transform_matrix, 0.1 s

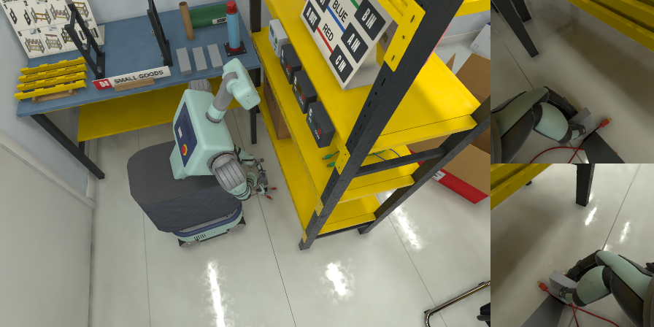R 410 -29 172, 52 48 -71, 0 -83 -55, 11, tips 13 27 104, 18 49 105, 5 52 105. L 429 77 173, 29 -60 -74, -25 -80 55, 11, tips 13 -26 104, 17 -49 105, 3 -50 105. Base. Camera 107 -757 1829, 12 49 -86, 95 -32 -5
right matrix: 0.857 0.001 0.515 0.410 -0.285 -0.832 0.476 -0.029 0.429 -0.555 -0.713 0.172; gripper: 0.011; thumb: 0.013 0.027 0.104; index: 0.018 0.049 0.105; middle: 0.005 0.052 0.105
left matrix: 0.925 -0.251 0.287 0.429 -0.029 -0.797 -0.603 0.077 0.380 0.549 -0.744 0.173; gripper: 0.011; thumb: 0.013 -0.026 0.104; index: 0.017 -0.049 0.105; middle: 0.003 -0.050 0.105
base: 0.000 0.000 0.000

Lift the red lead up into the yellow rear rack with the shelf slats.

right matrix: 0.857 0.003 0.516 0.410 -0.287 -0.828 0.481 -0.029 0.429 -0.560 -0.709 0.172; gripper: 0.000; thumb: 0.017 0.048 0.096; index: 0.016 0.038 0.100; middle: 0.004 0.044 0.102
left matrix: 0.925 -0.251 0.285 0.429 -0.028 -0.793 -0.608 0.076 0.379 0.555 -0.741 0.173; gripper: 0.000; thumb: 0.016 -0.047 0.096; index: 0.017 -0.039 0.102; middle: 0.003 -0.042 0.102
